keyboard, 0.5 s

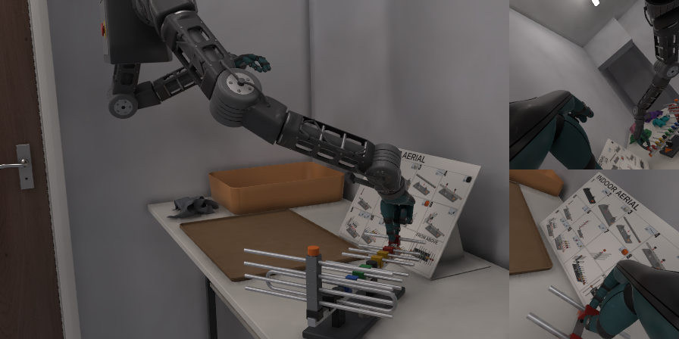R 315 462 1443, 1 100 3, 54 -3 84, 2, tips 16 35 124, 16 60 125, 7 44 63, -10 42 56. L -8 120 1973, 42 71 -56, -42 70 57, 96, tips 15 12 123, 21 -106 124, 4 -106 125, -13 -107 122. Base. Camera 579, -1 20 98, 100 4 0

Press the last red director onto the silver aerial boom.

R> f16 k1 e2 l1 x2
